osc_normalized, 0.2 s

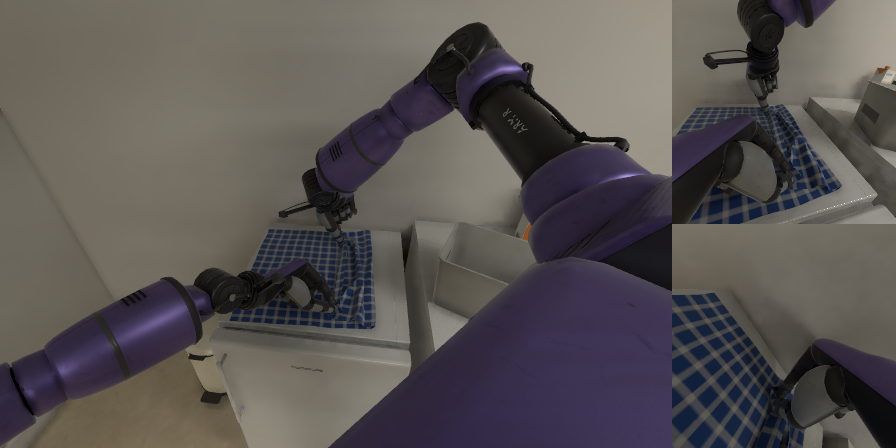R 835 -640 35, -17 -26 -95, 80 -60 2, 0, tips 27 68 217, 29 93 218, 11 79 110, -17 75 98, -38 73 89. L 586 -406 33, -47 -50 -73, -73 68 1, 0, tips 27 -76 214, 28 -101 219, 12 -79 109, -18 -75 98, -39 -73 89. Head -38 34. Camera 113 -55 729, 65 -51 -57, -61 -79 1

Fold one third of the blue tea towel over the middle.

[-0.012, -0.013, 0.026, 0.001, 0.001, -0.008, 1.00, 0.000, 0.000, 0.000, 0.000, 0.000, 0.000, 0.000, 0.000, 0.000, 0.000, 0.000, 0.000, 0.000, 0.000, 0.000, -0.011, -0.014, 0.025, 0.000, 0.000, 0.000, 1.00, 0.000, 0.000, 0.000, 0.000, 0.000, 0.000, 0.000, 0.000, 0.000, 0.000, 0.000, 0.000, 0.000, 0.000, 0.000, 0.000, 0.000]
